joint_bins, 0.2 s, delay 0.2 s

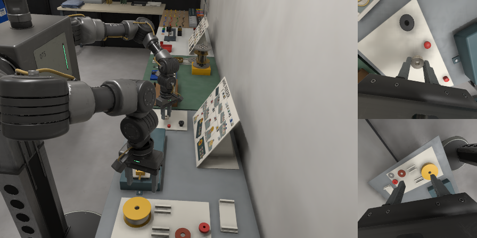R joints 112 41 -119 113 -71 10 -96, 485 -301 1113, 0 0 -100, -97 24 0, 66. L joints 82 50 -117 95 -57 -8 93, 473 402 902, 0 0 -100, -64 -77 0, 32. Torso joints 882. Camera 613 -855 1705, -5 84 -54, 100 8 4

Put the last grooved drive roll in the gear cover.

128 128 128 128 128 128 128 154 140 128 135 150 111 128 153 62 128
